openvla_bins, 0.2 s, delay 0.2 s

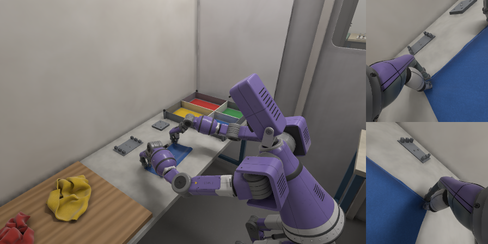R -54 139 1568, 3 85 52, -88 -23 42, 0, tips 14 43 125, 22 56 126, 4 53 125, -12 51 122. L -207 258 1378, 2 85 52, 70 36 -62, 0, tips 16 -38 125, 22 -52 126, 4 -51 125, -12 -51 122. Base. Camera 1760, -2 -85 -52

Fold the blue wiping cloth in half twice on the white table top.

125 121 125 128 128 128 39 128 125 128 128 133 128 128 132 128 128 132 128 126 123 127 128 128 128 33 128 132 128 129 126 128 128 124 128 128 124 128 128 128 128
